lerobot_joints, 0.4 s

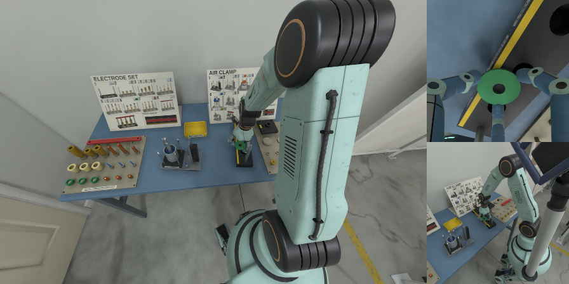R joints 17 22 122 5 29 95, 371 -122 898, 0 0 -100, -44 -90 0, 53, tips 0 -33 146, 31 18 146, -30 17 146. Torso joints 280. Base. Head -24 54. Camera 39 180 1520, 53 -24 -81, -41 -91 0
{"j1.pos": 17.4, "j2.pos": 21.7, "j3.pos": 122.5, "j4.pos": 4.8, "j5.pos": 28.5, "j6.pos": 94.6, "grip.pos": 37, "thumb_x.pos": 0.0, "thumb_y.pos": -33.1, "thumb_z.pos": 146.4, "index_x.pos": 30.9, "index_y.pos": 17.7, "index_z.pos": 146.4, "middle_x.pos": -29.6, "middle_y.pos": 17.5, "middle_z.pos": 146.4, "t1.pos": 280.0, "forward.pos": 0.0, "left.pos": 0.0, "turn_left.pos": 0.0, "pan.pos": -24.0, "tilt.pos": 54.3}

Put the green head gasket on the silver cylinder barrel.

{"j1.pos": 17.5, "j2.pos": 20.8, "j3.pos": 122.2, "j4.pos": 4.7, "j5.pos": 29.7, "j6.pos": 94.8, "grip.pos": 27, "thumb_x.pos": 0.0, "thumb_y.pos": -26.4, "thumb_z.pos": 144.4, "index_x.pos": 21.8, "index_y.pos": 12.4, "index_z.pos": 144.3, "middle_x.pos": -20.7, "middle_y.pos": 12.0, "middle_z.pos": 144.2, "t1.pos": 280.0, "forward.pos": 0.0, "left.pos": 0.0, "turn_left.pos": 0.0, "pan.pos": -24.0, "tilt.pos": 54.3}
